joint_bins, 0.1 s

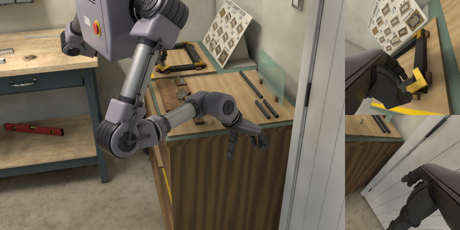R joints -42 14 136 0 -58 8, 257 -318 93, -1 -10 -100, 100 5 -2, 96, tips 15 -12 123, 26 105 124, 5 106 125, -16 106 122, -40 102 103. L joints -23 39 102 -7 -40 37, 404 527 80, 14 33 -94, -97 -15 -19, 26, tips 15 -26 125, 22 -67 125, 5 -68 125, -11 -40 66, -27 -37 60. Torso joints 598. Base. Camera -446 -1110 843, 42 75 -51, 86 -51 -4

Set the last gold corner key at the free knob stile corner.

128 128 128 128 128 128 255 128 128 128 128 128 128 128 128 128 128 128 128 128 128 128 128 128 128 128 128 128 70 128 128 128 128 128 128 128 128 128 128 128 128 128 128 128 128 128 128 128
